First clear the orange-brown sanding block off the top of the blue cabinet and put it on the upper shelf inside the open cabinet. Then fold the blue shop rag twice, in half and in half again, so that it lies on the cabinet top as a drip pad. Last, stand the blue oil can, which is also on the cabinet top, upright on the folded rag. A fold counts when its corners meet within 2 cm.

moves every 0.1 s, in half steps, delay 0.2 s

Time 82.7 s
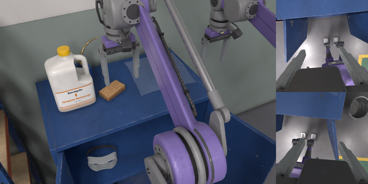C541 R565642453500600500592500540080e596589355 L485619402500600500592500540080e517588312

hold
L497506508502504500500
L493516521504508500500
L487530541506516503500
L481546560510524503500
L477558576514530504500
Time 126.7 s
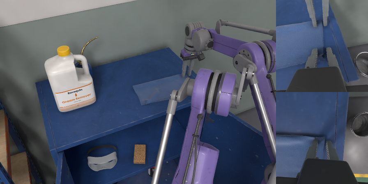C541 R554695505495600504595504530021e582605406 L561693482475564572595503530021e540597362

R498504500 L496504500
R494506499500500500488 L492504499500500500488
R492506499 L492504499
R492506499500500500495 L492504501500500500495
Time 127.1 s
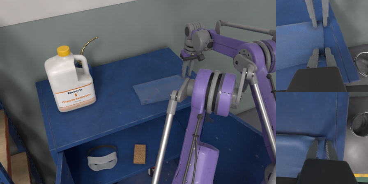C541 R553695504495600504595503530014e582605406 L560693482475564573595503530014e540598362

R492506499 L492506501
R492508499 L492506501
L492506501498500500500
hold
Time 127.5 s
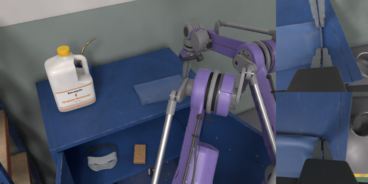C541 R552695504495600504595504530003e582605406 L559693482475563573595503530003e540597362

L498506502498500500490
hold
hold
R496498502 L496498502
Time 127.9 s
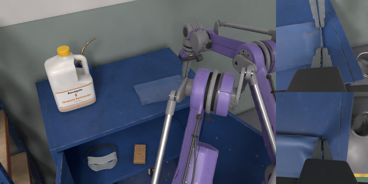C541 R551695503495600504595503530003e581605405 L558693481475563573595503530002e539597362

R494486501502502498500 L494486501498500496500
R492468499503502494500 L492466499499500494500
R487450494505500493500 L487450494501500490500
R475440489507500493500 L475442491504500486500
R463438486507500491500 L463438488506500483500
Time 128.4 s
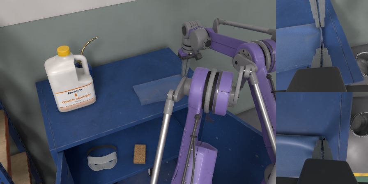C541 R550691504497600505596501529002e581603404 L557690482477565573595501530002e538595360

R452440482509500489500 L452438482507498479500
R442446479511498489500 L442444479509498475500
R435454474514498488500 L435452474509500473500
R431462474514498486500 L429462473510500471500
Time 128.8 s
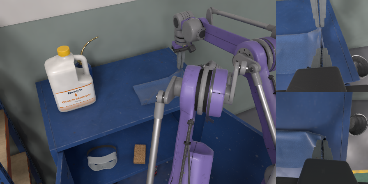C541 R541676500505599512595492529002e576598397 L548675478486564575594485530002e527584347

R429472473514498486500 L425474473510498469500
R425486473514496488500 L425486473512498467500
R425502471514496486500 L425502471512498467500
R425514471516496486500 L425514471510500469500
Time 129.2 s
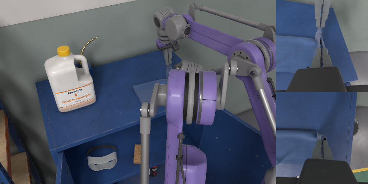C541 R528669495514597521594481530002e571596393 L534668473498561579589465529002e521579338

R427528473514496488500 L427528473510500471500
R432538476512498487500 L432540476509498473500
R440548479509498489500 L440548479507498477500
R448550480509496491500 L448548480504500480500
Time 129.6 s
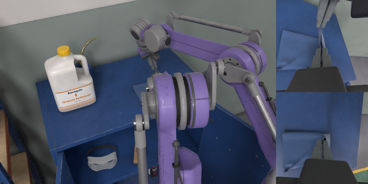C541 R509673488523592533590467529002e560600389 L516672466512552585576441526002e514579337

R461540485 L461540485504500486500
R477526491502500496500 L477528489503500492500
R490514497502500498500 L491514495500500496500
hold
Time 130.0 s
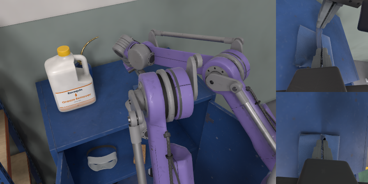C541 R500681484528588538587460529002e555604389 L506680462518547587568431523002e510582343

R500500498
hold
R500500500 L500500500
hold
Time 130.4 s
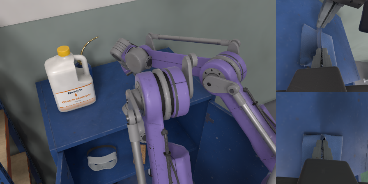C541 R499683484528588539587459529002e553605389 L505682462518546587567430523002e509583344

R498504500 L496504498
R493510495 L491510495
R485518492 L485518494
R477524489 L479526491
R477528487498500500500 L477528491
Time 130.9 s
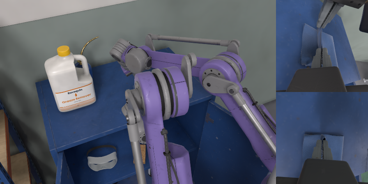C541 R498684483528588539587459529002e553605389 L504683461518546587567430523002e508583345

R479526489 L477528489
R483520492 L483522492
R489514495 L490514497
R494508497 L494508497
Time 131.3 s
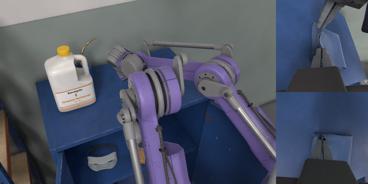C541 R493690481529588538587459529002e550609390 L499689459519546587567429523002e505586349

R498504500
hold
hold
L498500500502500498500
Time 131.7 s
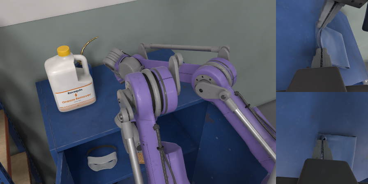C541 R491692480528588538587459529002e549610390 L498691459518546587567430523002e504587351

R498498498 L496498498
R497498496 L494498497500500500500
R497496496 L493498495
L495498495
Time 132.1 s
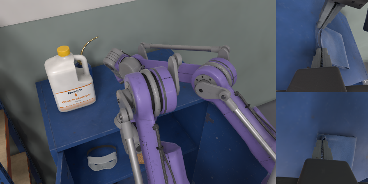C541 R491692480528588538587459529002e549610390 L497690458519545587567429523002e503588351

R496498500500498500514 L496496498500500500515
R490492497500498500512 L492492497500500500512
R485484494500500500500 L485486494
R481470492 L480472485
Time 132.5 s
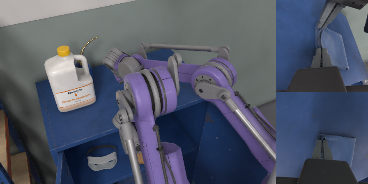C541 R490691480528588538586459530002e548610390 L496690458519546587567429523005e503587350

R483456494 L478460479
R498442498500500502500 L487448472500498502500
R518434500497500506500 L496442469497498506500
R550438504492498513500 L498450480494494515500
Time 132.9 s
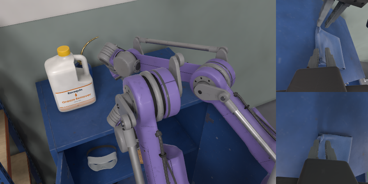C541 R487683478528588538587460530014e547610389 L491683454518546587567429523014e504583344

R574448505490496519500 L497464496491488527540
R586458506487494523500 L497478510488484535540
R586466506487494523500 L494488519485482539540
R586470504487496523500 L493490523485482541540
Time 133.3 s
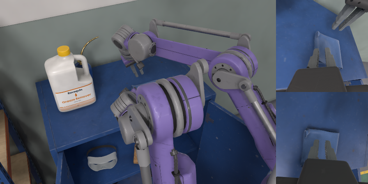C541 R499670479518593533590471533014e558599386 L491673451506553585575442532017e510577329

R586470504487496523500 L491490523485482543540
R591468501487494521500 L489490525485482544526
R598468492488496517500 L483488528485478544500
R605470480490498513500 L474488535485474541500
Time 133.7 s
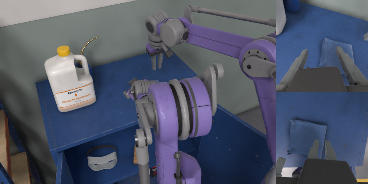C541 R521662480498597523592492540014e577585379 L489671457474560576584475549080e515576328

R609474467493498507500 L460490548490470531500
R608476458494500501500 L445494560497468522500
R606476454494500497500 L433498569502466514500
R608478455 L427502574503464510500
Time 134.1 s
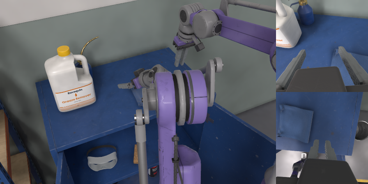C541 R544656473491598517591501541014e589578368 L481669467445555562574499567080e516581343

R610478455496500498500 L425502576505462509500
R608478456496500498500 L425502574505464507500
R602478458496500498500 L427504572505466507500
R589480460496500498500 L430508566505470507500
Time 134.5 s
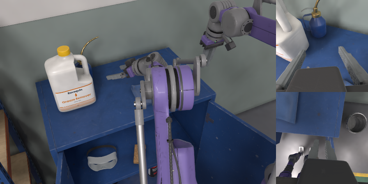C541 R568651463492599515591501541014e596574353 L465669483426550546553500585080e515594363

R566486472496500498500 L431514556503478504500
R542492483 L434520545503486504500
R519496492 L440526531502492502500
L447528522
